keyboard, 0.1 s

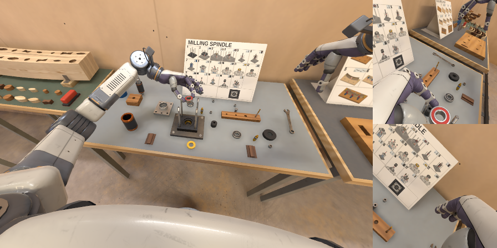R 411 257 395, 0 100 0, -4 0 100, 96, tips 15 -12 123, 21 106 124, 4 106 125, -13 107 122, -28 104 102. L 6 358 415, 47 56 -68, -82 0 -57, 58, tips 16 -24 124, 15 -69 125, 4 -125 115, -16 -117 109, -32 -101 98. Camera 550, 0 79 61, 100 0 0

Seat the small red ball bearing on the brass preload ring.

L> f4 x15
